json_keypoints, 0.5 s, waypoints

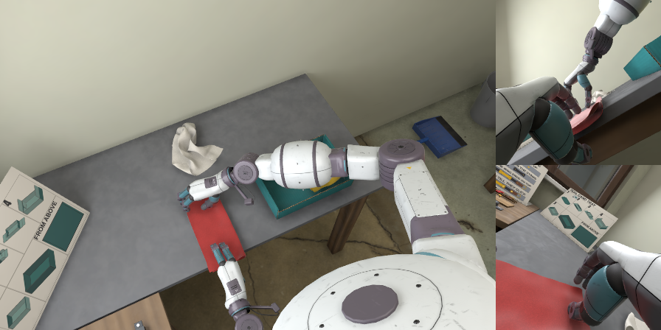R 731 31 771, 15 34 -93, 34 86 37, 37, tips 21 29 153, 30 87 155, 6 87 154. L 533 36 735, 76 -8 -64, -64 6 -77, 64, tips 21 -16 153, 30 -101 155, 6 -101 155. Base. Camera 112 144 2007, 46 -24 -85, -51 -86 -4
{"right": {"points": [713.8, -10.6, 882.6, 721.6, 5.9, 760.6, 741.1, 55.1, 781.9], "thumb": [21.2, 29.4, 152.9], "index": [29.7, 86.7, 154.8], "middle": [5.9, 87.0, 154.3]}, "left": {"points": [441.9, 44.7, 812.4, 506.4, 38.1, 702.9, 560.3, 33.0, 767.4], "thumb": [21.3, -16.0, 153.5], "index": [29.9, -100.5, 154.6], "middle": [5.9, -100.7, 154.7]}, "base": [0.0, 0.0, 0.000]}

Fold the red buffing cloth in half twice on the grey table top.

{"right": {"points": [713.8, -10.6, 881.5, 721.2, 4.9, 759.0, 741.7, 56.4, 781.4], "thumb": [21.2, 27.0, 153.6], "index": [29.8, 87.2, 154.9], "middle": [5.9, 87.8, 154.3]}, "left": {"points": [437.3, 44.9, 818.9, 506.7, 38.0, 715.3, 550.7, 33.8, 767.9], "thumb": [21.4, -23.9, 153.5], "index": [29.8, -91.8, 154.6], "middle": [6.0, -91.8, 154.7]}, "base": [-0.1, 0.0, 0.000]}
